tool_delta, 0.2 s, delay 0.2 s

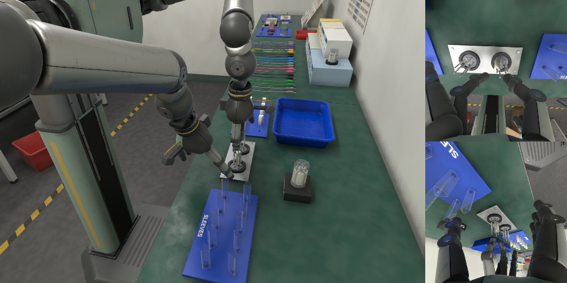R -28 464 560, 24 93 28, -75 0 66, 126, tips 0 -75 145, 23 74 147, 0 74 147, -23 74 147. L 63 464 653, 0 100 2, -28 2 -96, 25, tips 0 22 145, 23 -103 129, 0 -20 147, -23 -102 129. Base. Camera 568, -2 58 81, 100 3 0

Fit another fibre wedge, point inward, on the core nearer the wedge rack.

R500500500i500500500m500500500r500500500 L500499486500500500501t500499500i500500500m500500500r500500500 B500500500
